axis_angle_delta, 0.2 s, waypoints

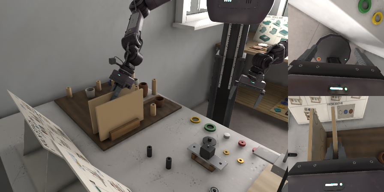R 578 -413 863, 59 -24 -77, -38 -93 0, 10. L 214 114 789, 22 -18 -96, 5 -98 20, 110. Base. Camera 1228 82 1322, -78 -40 -49, -45 89 -1

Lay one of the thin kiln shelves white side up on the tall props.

right position: 0.2 -0.1 2.9; rotation: -0.21 -0.97 -0.14 0.4; gripper: 0.0
left position: -0.1 0.0 0.0; rotation: -0.34 -0.94 -0.09 0.1
